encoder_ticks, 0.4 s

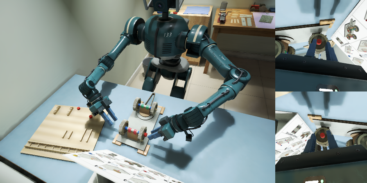R joints 66 9 -44 53 80 -75 -81, 633 9 85, 13 71 -69, -92 -17 -36, 33. L joints 78 51 -80 75 118 -55 -81, 606 219 89, 32 -66 -68, 93 9 36, 28. Torso joints 321. Base. Camera 921 402 712, -58 -43 -69, -53 84 -9
2804,2149,1551,2647,2963,1193,1123,33,2940,2630,1138,2906,3393,1421,1125,28,321,0,0,2048

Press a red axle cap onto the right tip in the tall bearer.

2821,2238,1513,2782,2915,1115,1096,28,3010,2581,1141,2847,3363,1267,1029,23,321,0,0,2048
